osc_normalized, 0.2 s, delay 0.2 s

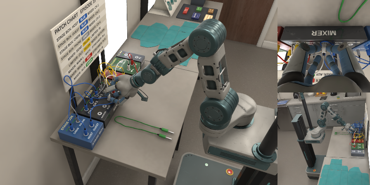R 619 86 945, 72 0 -70, 50 70 51, 30, tips 0 -25 158, 24 0 157, 0 25 158, -24 0 158. Base. Camera 215 845 1758, 24 -69 -68, -94 -35 2

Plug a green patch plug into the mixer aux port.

[-0.196, 0.001, 0.111, 0.005, 0.078, 0.013, 0.63, 0.000, 0.000, 0.000, 0.000, 0.000, 0.000, 0.000, 0.000, 0.000, 0.000, 0.000, 0.000, 0.000, 0.000, 0.000]
